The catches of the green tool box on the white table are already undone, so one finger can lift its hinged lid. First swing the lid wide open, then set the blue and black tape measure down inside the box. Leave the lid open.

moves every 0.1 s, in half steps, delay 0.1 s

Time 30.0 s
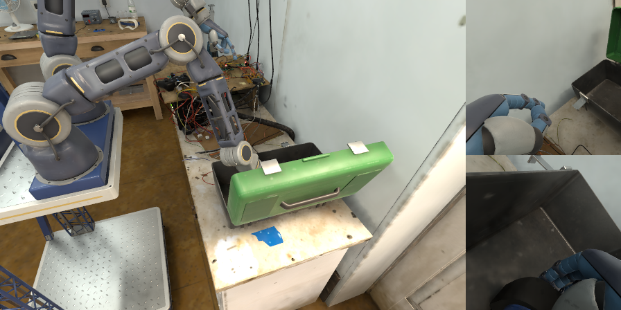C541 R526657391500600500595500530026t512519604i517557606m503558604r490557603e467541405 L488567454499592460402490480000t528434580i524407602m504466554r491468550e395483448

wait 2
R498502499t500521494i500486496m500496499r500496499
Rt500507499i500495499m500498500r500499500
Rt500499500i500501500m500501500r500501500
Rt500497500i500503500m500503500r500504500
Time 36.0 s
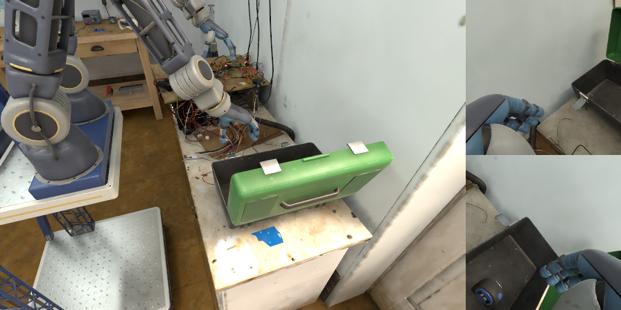C541 R502597383500600500595500530070t512498604i517581605m504580605r489581602e428487382 L488567454499592460402490480081t513510603i518411604m503411605r489410602e395483449

hold
hold
hold
hold
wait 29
done
